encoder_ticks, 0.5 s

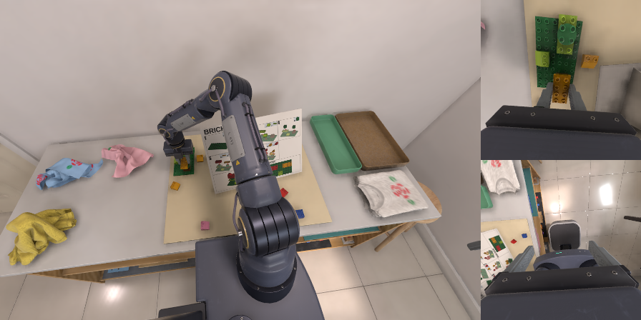R joints -32 28 22 77 -22 93 55, 376 32 485, 0 0 -100, 0 -100 0, 110. L joints 100 50 -36 79 51 51 -64, -199 625 78, 0 -1 -100, 100 -2 0, 31. Torso joints 590. Base. Head 82 55. Camera -19 74 833, 8 57 -82, 99 -14 0
1687,2369,2300,2921,1796,3111,2672,110,3187,2612,1634,2945,2626,2625,1319,31,590,0,0,2048,2981,2675

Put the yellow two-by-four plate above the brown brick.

1687,2369,2300,2921,1796,3111,2672,110,3190,2619,1639,2942,2631,2619,1317,0,590,0,0,2048,2980,2674
